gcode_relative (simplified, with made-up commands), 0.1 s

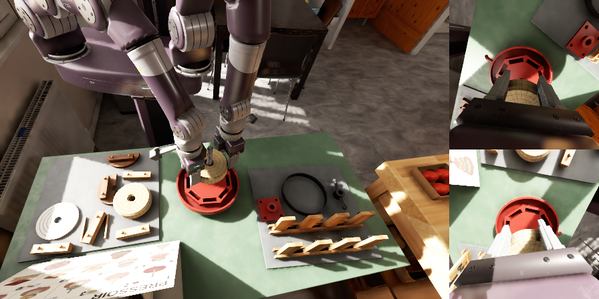R 326 209 164, -1 -2 -100, -85 -52 1, 57. L 257 321 165, 0 0 -100, 85 53 0, 56. Base. Camera 677 279 760, -60 5 -80, -4 100 9

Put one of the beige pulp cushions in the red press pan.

T1 G91 G1 X0.7 Y-0.8 Z-16.9 A0.0 B0.0 C0.0 S56.2
T2 G91 G1 X-0.1 Y-0.2 Z-16.4 A0.0 B0.0 C0.0 S56.0
